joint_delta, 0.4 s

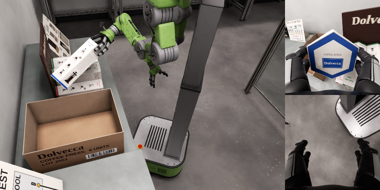R joints 26 -17 8 55 5 -78 -49, 125 -293 630, -39 -10 -92, 52 79 -31, 126, tips 18 -74 147, 18 74 147, -18 74 147, -18 -74 147. L joints -47 -22 73 46 54 143 -70, 462 110 1104, 44 82 -36, 81 -54 -23, 99, tips 19 58 148, 18 -57 147, -18 -57 147, -18 58 147. Torso joints 843. Base. Camera -78 1044 1821, 17 -68 -72, -96 -29 5

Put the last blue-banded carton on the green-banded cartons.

R501500500500500501499500i500500500m500500500r500500500 L393629295436474366778485t500475500i500540497m500538498r500460498 B500500500
